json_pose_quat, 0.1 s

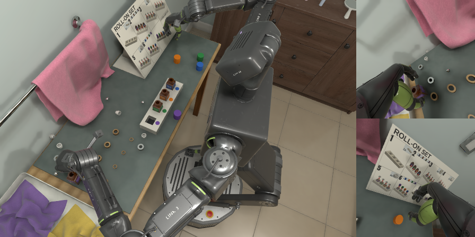R 351 -426 983, 0 0 -100, 91 -42 -1, 33, tips 15 23 124, 23 71 125, 6 71 125, -10 41 66, -21 39 60. L 536 268 903, -1 0 -100, -99 11 1, 55, tips 15 -12 124, 24 -81 126, 6 -82 125, -10 -40 66, -22 -39 59. Base. Camera 141 491 1836, 7 -49 -87, -97 -25 6
{"right": {"position": [0.351, -0.426, 0.983], "rotation": [0.003, -0.843, -0.537, 0.000], "gripper": 0.033, "thumb": [0.015, 0.023, 0.124], "index": [0.023, 0.071, 0.125], "middle": [0.006, 0.071, 0.125], "ring": [-0.010, 0.041, 0.066], "little": [-0.021, 0.039, 0.060]}, "left": {"position": [0.536, 0.268, 0.903], "rotation": [0.004, 0.668, -0.744, 0.000], "gripper": 0.055, "thumb": [0.015, -0.012, 0.124], "index": [0.024, -0.081, 0.126], "middle": [0.006, -0.082, 0.125], "ring": [-0.010, -0.040, 0.066], "little": [-0.022, -0.039, 0.059]}, "base": [0.000, 0.000, 0.000]}

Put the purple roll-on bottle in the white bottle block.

{"right": {"index": [0.024, 0.070, 0.125], "middle": [0.006, 0.071, 0.126], "ring": [-0.010, 0.041, 0.065], "little": [-0.021, 0.039, 0.059]}, "left": {"position": [0.549, 0.296, 0.885], "rotation": [0.004, 0.694, -0.720, -0.001], "index": [0.024, -0.082, 0.126], "little": [-0.021, -0.039, 0.059]}}
